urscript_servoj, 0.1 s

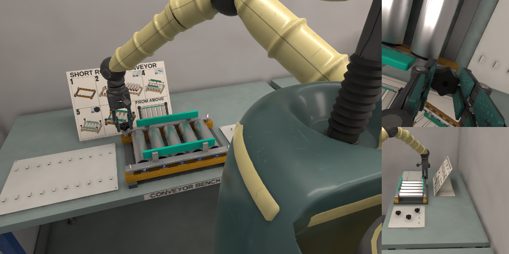R joints 126 -20 37 75 -24 -54 50, 738 287 100, 1 0 -100, -4 100 0, 36. Torso joints 604. Base. Camera -157 282 659, 79 -24 -56, -31 -95 -2
servoj([2.2076, -0.3430, 0.6520, 1.3085, -0.4266, -0.9376, 0.8761])
rq_move(174)
set_torso([0.604])
set_base([0.000, 0.000, 0.0000])

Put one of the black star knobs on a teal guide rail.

servoj([2.2065, -0.3445, 0.6489, 1.3109, -0.4245, -0.9348, 1.2678])
rq_move(196)
set_base([0.000, 0.000, 0.0004])
